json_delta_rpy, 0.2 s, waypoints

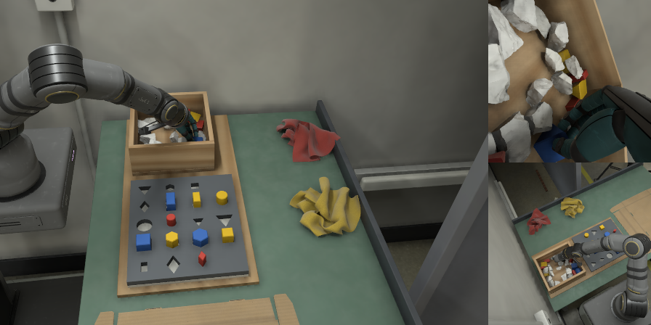R 482 171 54, 36 -7 -93, 18 98 0, 8, tips 12 29 104, 18 50 105, 3 48 105. Base. Camera 421 -851 897, 15 72 -67, 99 -16 5

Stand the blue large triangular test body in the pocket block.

{"arm": {"position": {"x": 0.8, "y": -0.4, "z": -2.8}, "rotation": {"roll": 0.3, "pitch": 1.2, "yaw": 0.5}, "grip": 0.23, "thumb": {"thumb_x": 1.0, "thumb_y": -6.0, "thumb_z": 0.0}, "index": {"index_x": 0.0, "index_y": 6.0, "index_z": 0.0}, "middle": {"middle_x": 0.0, "middle_y": 6.8, "middle_z": -0.1}}}
